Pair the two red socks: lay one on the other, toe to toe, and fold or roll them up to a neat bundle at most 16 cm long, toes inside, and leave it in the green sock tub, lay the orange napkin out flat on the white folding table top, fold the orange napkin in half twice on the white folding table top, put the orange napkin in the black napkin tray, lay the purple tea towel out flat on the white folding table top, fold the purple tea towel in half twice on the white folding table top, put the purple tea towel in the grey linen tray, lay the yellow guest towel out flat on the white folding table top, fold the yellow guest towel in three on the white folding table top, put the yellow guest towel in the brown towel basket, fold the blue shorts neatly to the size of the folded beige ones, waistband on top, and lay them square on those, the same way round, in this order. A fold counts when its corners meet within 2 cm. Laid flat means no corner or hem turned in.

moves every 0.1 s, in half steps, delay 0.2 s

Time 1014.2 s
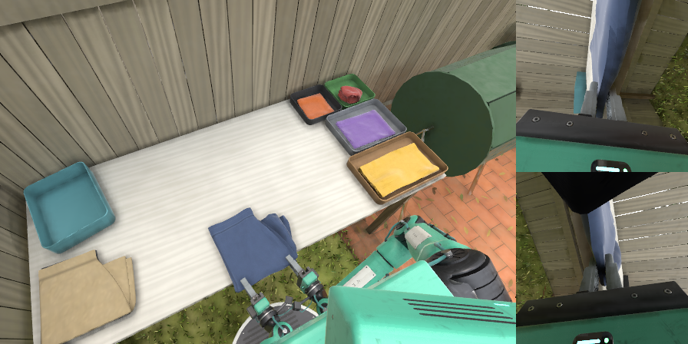C559 R529769315442514580494401513011e622708316 L487769294442514580506599487014e460727188

Le451500557
Le453496561
Le457494565
Le461494565
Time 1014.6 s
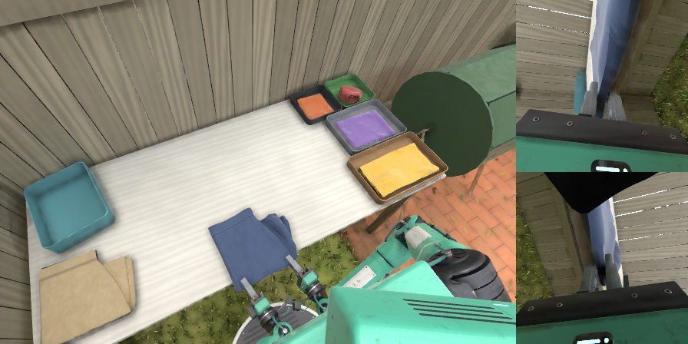C559 R529769315442514580494401513011e622709316 L487769294442514580506599487014e453727195

Le465492567
R500496500498500498500 L498494500498500500500e469490557
R498486504492500496500 L496486502492500496500e475490529
R496478510486500494500 L496478506484498492500e478492510
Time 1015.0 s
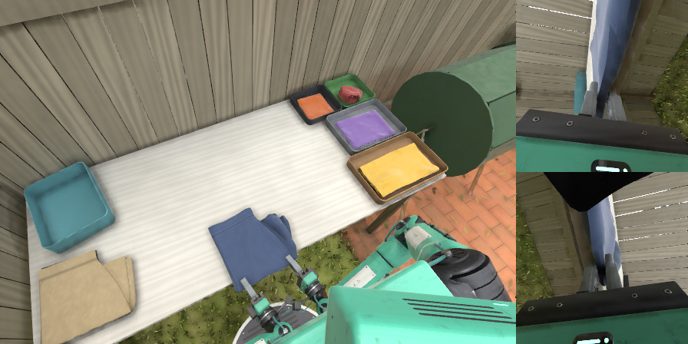C559 R529769315442514580494401513011e622709316 L487769294442514580506599487014e444725209

R494470514482500492500 L494470512480500490500
R492466516480500490500 L492466518480500490500
R490462518478500490500 L490464518480500490500
R490462520478500490500e513464534 L490462520480500490500
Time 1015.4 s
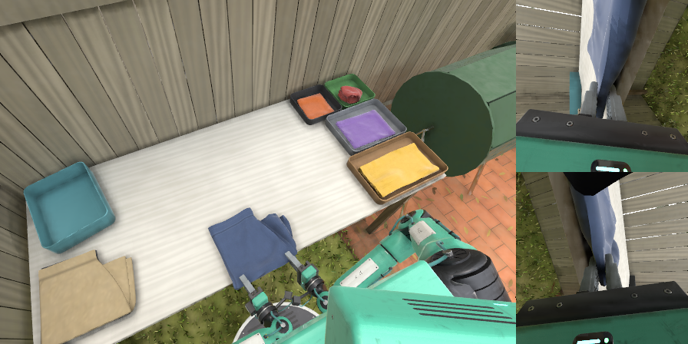C559 R528764318443526578489403524011e625705320 L486764296443527577512596475014e439723213

R487456524476500487500e511460538 L485456524476500489500
R487450528474500487500e511456540 L483450528474500487500
R485448530474500487500 L481448530474500487500
R483446534472500487500 L481446532474500487500
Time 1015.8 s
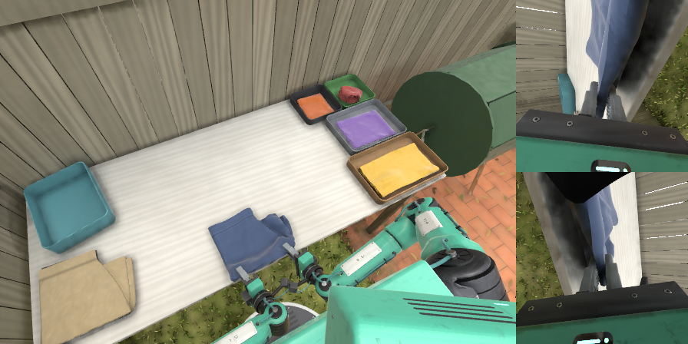C559 R525755323446544572480410540011e628697326 L484755301446544571520589459014e435721214

R479442540472500485500 L479442536472498487500
R477436544472500485500 L477438542472498487500
R477432544472500487500e485438552 L477436544472500487500e493486562
R477432542474500487500 L477434544474500487500
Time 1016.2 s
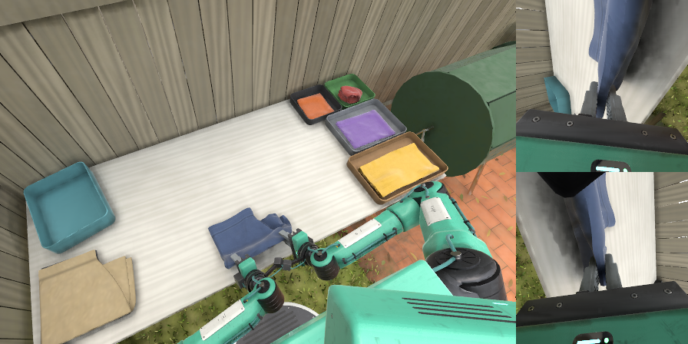C559 R521744331451563561472423557011e629688335 L479744309451563560528577443014e432719220

R475432543476500487500 L475430543478500488500
R475428547478500488500 L473426545480500490500
R477428548478500490500 L473428547480500492500
R477428548480500490500 L475432549480498492500e494464582
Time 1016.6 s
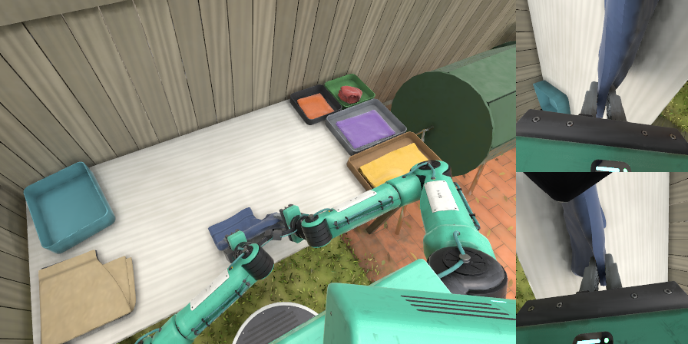C559 R516729341457577548466437570011e626675345 L474729319458577547534562429014e431716233

R479432546484500492500 L477436548484498492500e460432593
R479434544486502494500 L475434545488500494500e428398598
R477438542488502494500 L475434541488500494500e428390586
R475436539490500494500 L477432538488500494500e446398573
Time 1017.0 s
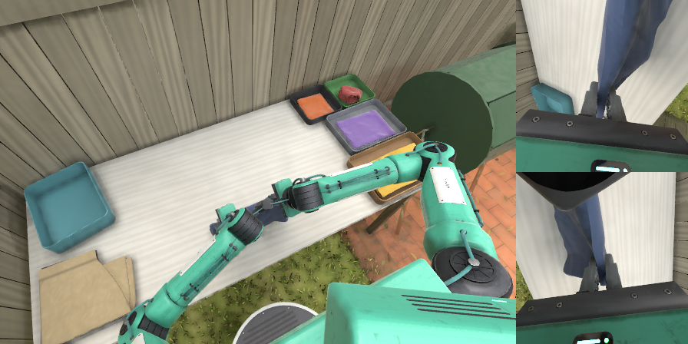C559 R511715352463585537462450578011e622662353 L469715330462585537538550422014e428708251

R481440528492500496500 L483438528492498496500e461412555
R490446518494500498500 L490444518494498496500e469424541
R496448512496500498500 L494446512e475432533
R496452510 L494450512496500498500e481442528
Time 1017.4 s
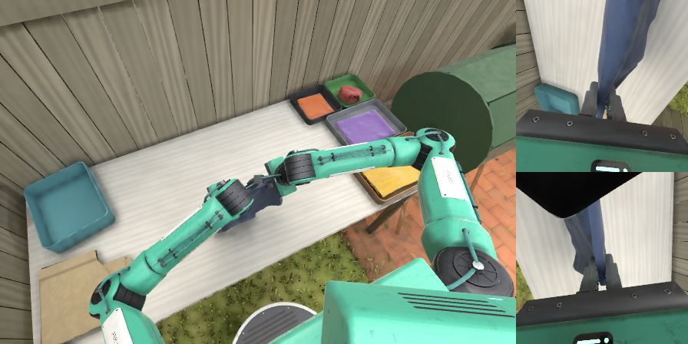C559 R507702359466589530460457581011e617654357 L465702338465589530540543419014e416686267

R498472504 L496472506e490468516
R498490500
R500498498
hold
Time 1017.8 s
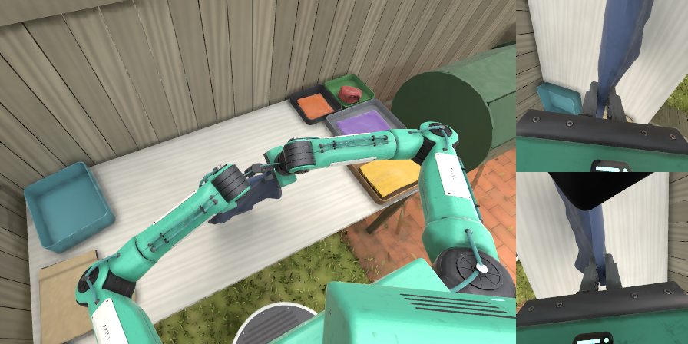C559 R506695361467590529460459582011e616650358 L464695340467590528541540418014e412675272

hold
hold
hold
hold
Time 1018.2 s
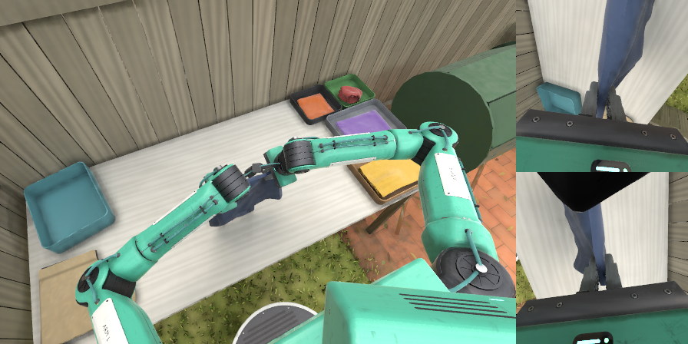C559 R506695361467590529460459582011e616650358 L464695340466590528540540418014e412675272

hold
hold
hold
hold
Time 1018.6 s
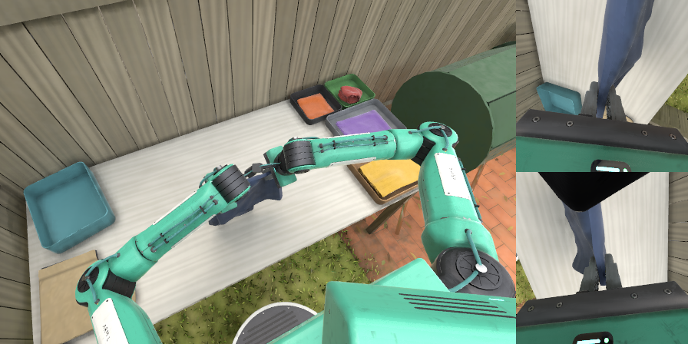C559 R506695362467590529460459582011e616650358 L464695340466590528540540418014e412675272

hold
hold
hold
hold
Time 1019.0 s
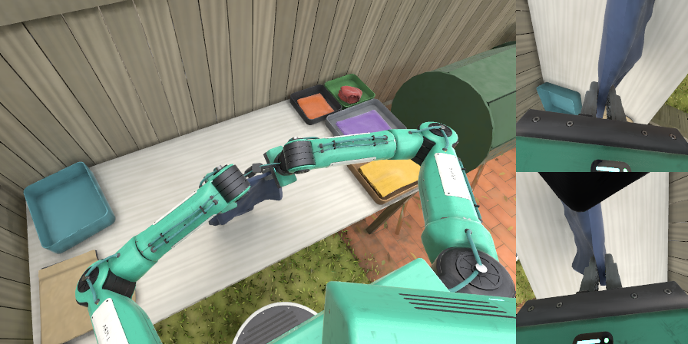C559 R506695362467590529460459582011e616650358 L464695340466590528540540418014e412675272

hold
hold
hold
hold
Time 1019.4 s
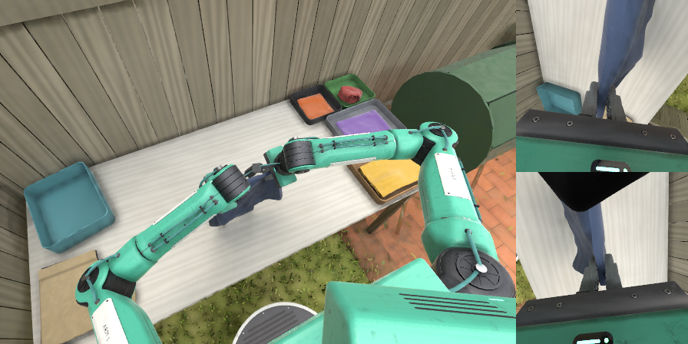C559 R506695362467590529460459582011e616650358 L464695340466590528540540418014e412675272

hold
hold
hold
hold
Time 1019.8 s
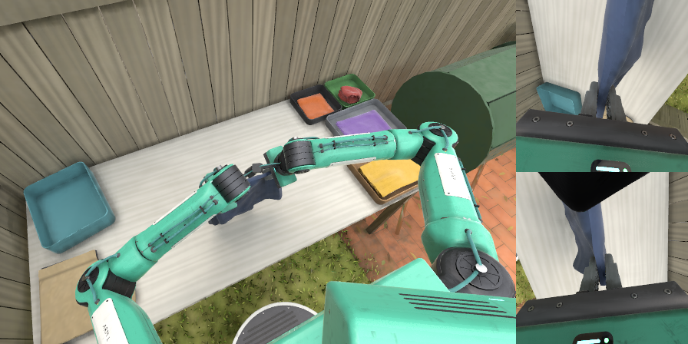C559 R506695362467590529460459582011e616650358 L464695340466590528540540418014e412675272

hold
hold
hold
hold
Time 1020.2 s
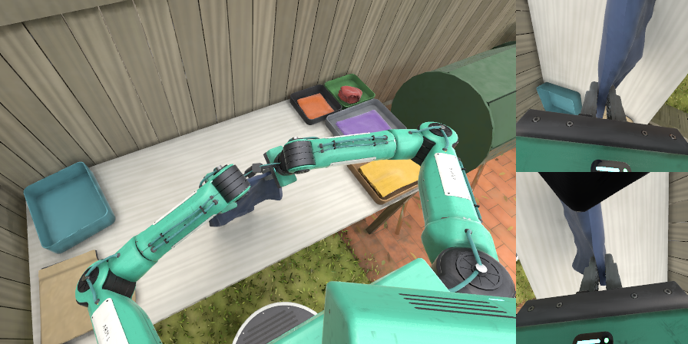C559 R506695362467590529460459582011e616650358 L464695340466590528540540418014e412675272

hold
hold
hold
hold
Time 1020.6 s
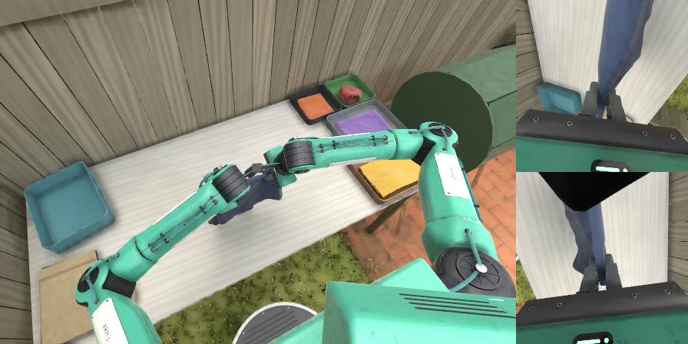C559 R506695362467590529460459582011e616650358 L464695340466590528540540418014e412675272

hold
hold
B500500502
B502501509
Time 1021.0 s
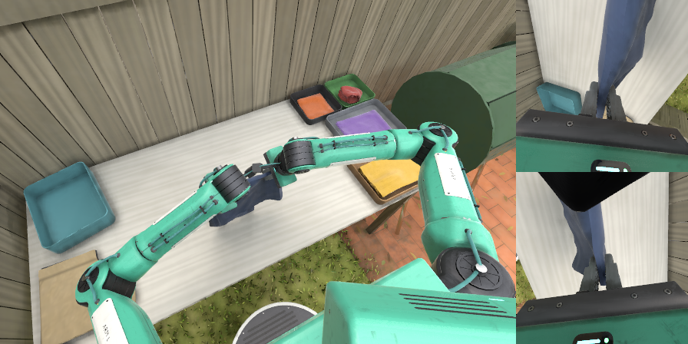C559 R506695362467590529460459582011e616650358 L464695340466590528540540418014e412675272

B506501521
B509502533
B512503545
B515504555
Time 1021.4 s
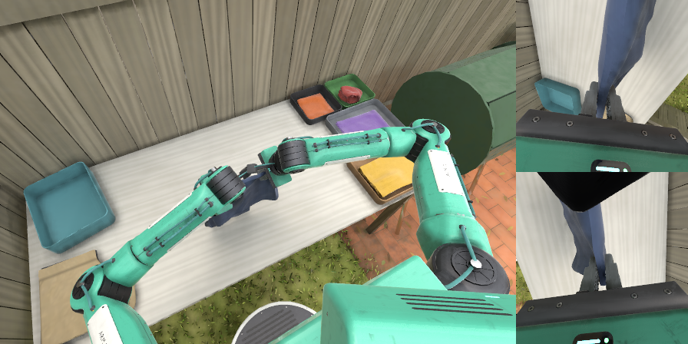C559 R500695361465590528457458580011e612650361 L459695338465590526544541420014e410675270

B518504564
B519505570
B520506574
B521506578
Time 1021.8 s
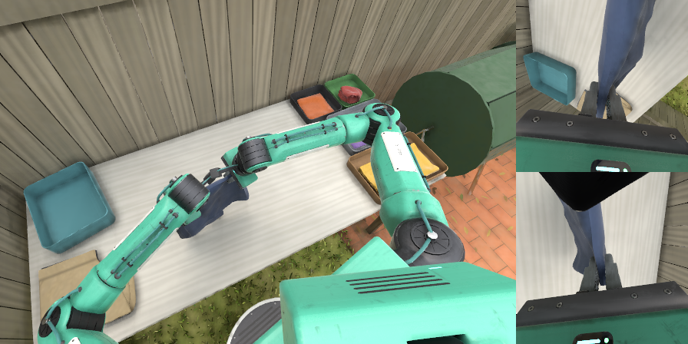C559 R471695358461590521444459571010e584650376 L435695328461590520557540428014e400675253

B521506579
B520505576
R502496496500500500500 L502496496 B519505573
B518505568
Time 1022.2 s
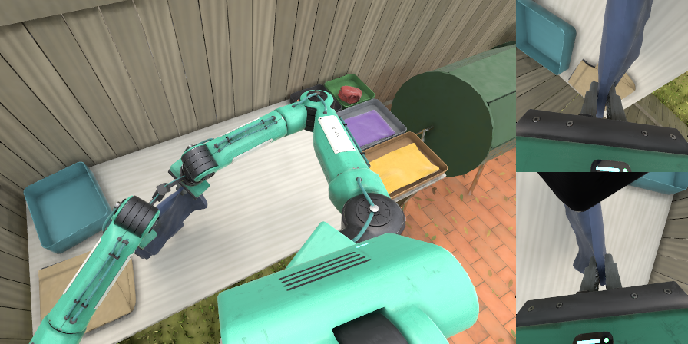C559 R435695345458590512429459557010e542650388 L407695308458590511572540443014e390675227

B516505559
B513504550
B510502539
B508501528
